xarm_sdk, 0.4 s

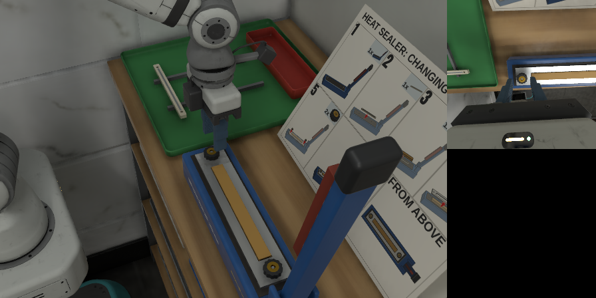R 431 -111 120, 0 0 -100, -6 -100 0, 37. Base. Camera 157 -687 717, 32 63 -70, 89 -46 -1
arm.set_servo_cartesian([430.8, -111.2, 120.3, 179.9, 0.3, -3.4])
arm.set_gripper_position(285)
base.move(0.0, 0.0, 0.0)

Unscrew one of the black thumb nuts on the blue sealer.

arm.set_servo_cartesian([427.9, -111.0, 113.2, 179.8, 0.2, -3.2])
arm.set_gripper_position(308)
base.move(0.1, 0.0, 0.0)
